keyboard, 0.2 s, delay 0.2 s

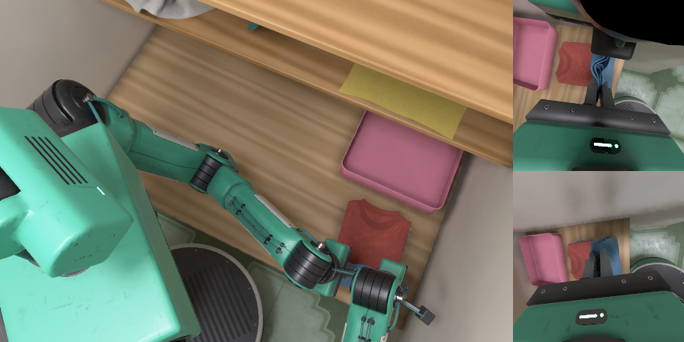R 285 1049 129, 42 89 14, -34 30 -89, 8. L 180 1049 166, 50 86 9, -35 30 -89, 8. Base. Camera 1265, -2 93 36, 100 2 0

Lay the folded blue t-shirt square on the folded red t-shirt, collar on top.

R> d5 f4 w12 k1 x3 L> d5 f4 w12 k1 j1 x4
